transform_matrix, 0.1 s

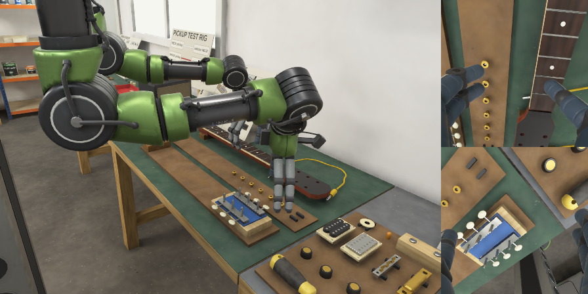R 442 -272 138, 0 -1 -100, -54 -84 1, 126, tips 0 -75 146, 12 74 147, -12 74 147. L 576 24 105, -4 -2 -100, 100 5 -4, 67, tips 0 43 146, 12 -41 147, -12 -42 147. Base. Camera 13 -708 505, 49 77 -42, 85 -53 2
right matrix: 0.840 -0.543 -0.004 0.442 -0.543 -0.840 -0.013 -0.272 0.004 0.013 -1.000 0.138; gripper: 0.126; thumb: 0.000 -0.075 0.146; index: 0.012 0.074 0.147; middle: -0.012 0.074 0.147
left matrix: -0.054 0.998 -0.040 0.576 0.998 0.054 -0.017 0.024 -0.015 -0.041 -0.999 0.105; gripper: 0.067; thumb: 0.000 0.043 0.146; index: 0.012 -0.041 0.147; middle: -0.012 -0.042 0.147
base: 0.000 0.000 0.000

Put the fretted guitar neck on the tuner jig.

right matrix: 0.875 -0.484 0.001 0.448 -0.484 -0.875 -0.005 -0.224 0.004 0.003 -1.000 0.141
left matrix: -0.059 0.998 -0.006 0.615 0.998 0.059 -0.004 0.076 -0.003 -0.006 -1.000 0.098; gripper: 0.068; index: 0.012 -0.042 0.147
